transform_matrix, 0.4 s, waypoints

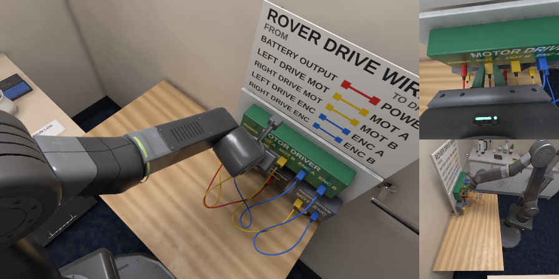R 152 -619 255, 23 -62 -75, -94 -34 0, 19. Camera -67 -296 843, 45 -30 -84, -47 -88 6
matrix: 0.254 -0.940 0.230 0.152 -0.704 -0.342 -0.622 -0.619 0.663 -0.004 -0.749 0.255; gripper: 0.019

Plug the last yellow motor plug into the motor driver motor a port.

matrix: 0.260 -0.939 0.227 0.152 -0.708 -0.345 -0.617 -0.619 0.657 0.000 -0.754 0.255; gripper: 0.040
